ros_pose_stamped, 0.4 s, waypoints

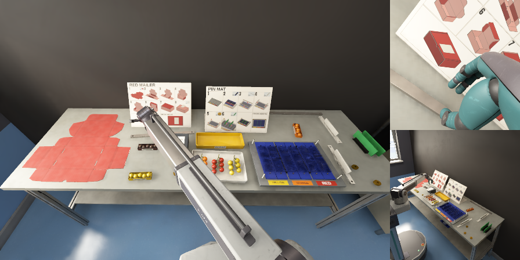R 776 465 85, 0 0 -100, 99 11 0, 34, tips 15 23 122, 23 72 123, 6 73 123, -9 31 78, -18 32 70. Base. Head 1 46. Camera 35 175 832, 70 2 -72, 3 -100 0
pose: {position: {x: 0.7760, y: 0.4654, z: 0.0850}, orientation: {x: -0.665, y: -0.747, z: 0.001, w: 0.001}}
gripper: {position: 0.0340}
thumb: {thumb_x: 0.0151, thumb_y: 0.0233, thumb_z: 0.1217}
index: {index_x: 0.0235, index_y: 0.0722, index_z: 0.1228}
middle: {middle_x: 0.0061, middle_y: 0.0725, middle_z: 0.1230}
ring: {ring_x: -0.0087, ring_y: 0.0312, ring_z: 0.0782}
little: {little_x: -0.0180, little_y: 0.0318, little_z: 0.0702}
base: {forward: 0.0000, left: 0.0000, turn_left: 0.000}
head: {pan: 0.025, tilt: 0.800}

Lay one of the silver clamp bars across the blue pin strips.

pose: {position: {x: 0.7909, y: 0.4139, z: 0.0472}, orientation: {x: -0.664, y: -0.748, z: 0.000, w: -0.001}}
gripper: {position: 0.0342}
thumb: {thumb_x: 0.0154, thumb_y: 0.0229, thumb_z: 0.1225}
index: {index_x: 0.0232, index_y: 0.0723, index_z: 0.1234}
middle: {middle_x: 0.0069, middle_y: 0.0725, middle_z: 0.1226}
ring: {ring_x: -0.0087, ring_y: 0.0311, ring_z: 0.0777}
little: {little_x: -0.0174, little_y: 0.0320, little_z: 0.0706}
base: {forward: 0.0000, left: 0.0001, turn_left: 0.000}
head: {pan: 0.027, tilt: 0.800}
